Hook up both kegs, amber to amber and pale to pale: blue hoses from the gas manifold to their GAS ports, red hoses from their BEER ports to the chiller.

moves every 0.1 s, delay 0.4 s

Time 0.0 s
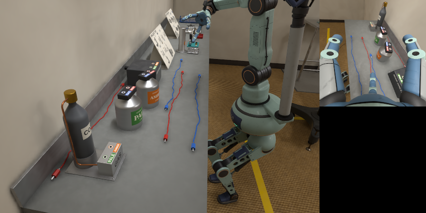C532 R547574565450542424428529563142t500418647i571541647m429541647e619536538

hold
R500498500
R500493500e501493500
R500486500e502486501
R500481500e502481501
R500477500e502480501
R500474500e502480500
R500476500e501480500
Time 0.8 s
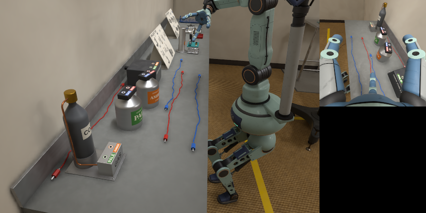C532 R547571565450542424428528563142t500418647i571541647m429541647e619535538

R500478500e501480500
R499481500e501480501
R499481500e501480501
R500480500e501479500
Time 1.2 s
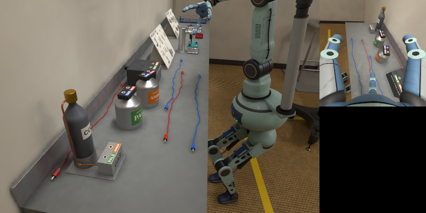C532 R547560565450542424428528563142t500418647i571541647m429541647e620525538

R500479500500500501500e501478500
R500480500e501477501
R499480500e501476501
R499479500e501476501
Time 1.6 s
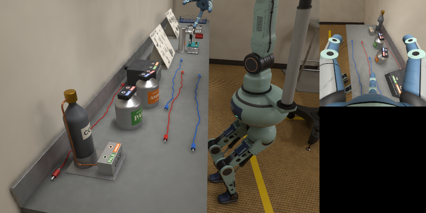C532 R547552565450542424428529563142t500418647i571541647m429541647e620518538

R500479500e502476501
R500482500e502476502
R500487500e502476503
R500494500500500499500e501484502
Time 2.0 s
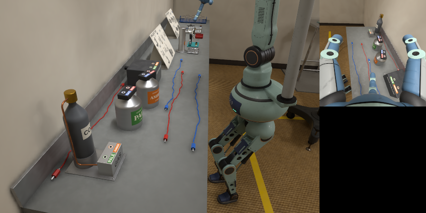C532 R547542565450542424428528563142t500418647i571541647m429541647e621506539

R499500500
hold
hold
R502498500
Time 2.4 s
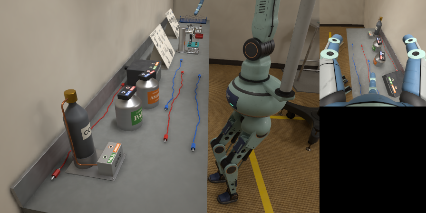C532 R547536565450541424427528563142t500418647i571541647m429541647e621498540

hold
R498504499502499498500t500511500i491495500m509495500
R501514499505497495500t500512500i490494500m510494500
R504527498510495492500t500511500i490495500m510495500
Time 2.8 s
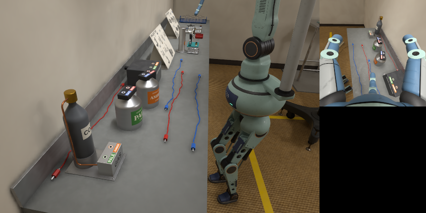C532 R548536565450542424428529563142t500418647i571541647m429541647e621497540

R506540498514493489500t500507499i491495499m509495499
R509548500518491487500t500506500i491495500m509495500
R513553503521488485500t500505500i491494500m509494500
R516552506522485485500t500506500i490494500m510494500
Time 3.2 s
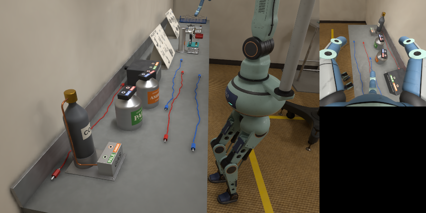C532 R547541565455549425427529562127t500429647i562536647m438536647e621497540

R518549509523484486500t500507500i490494500m510494500
R518544513523483488500t500508500i490494500m510494500
R517540516522481489500t500508500i490494500m510494500
R514533518521480491500t500508500i490494500m510494500
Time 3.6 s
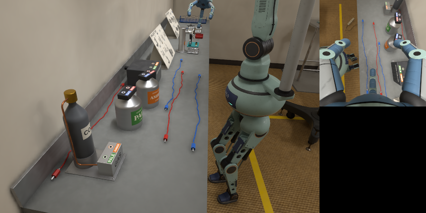C532 R553563565478574437423527558107t500436647i552530647m448530647e621497541

R512530520520478492500t500508500i490494500m510494500
R509526521520478492500t500508500i489494500m511494500
R505522521519477493500t500511500i490495500m510495500
R501519522518476494500t500512500i495497500m505497500
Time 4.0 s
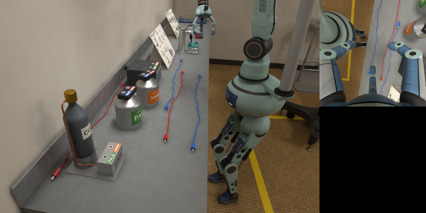C532 R561583573507592462414524544083t500445647i540523647m460523647e619497543

R497516522516475495500t500512500i496498500m504498500
R493514520515474495500t500506500
R488512518514474496500t500508497i487492495m513492495
R484511515513473497500t500504500i499500500m501500500
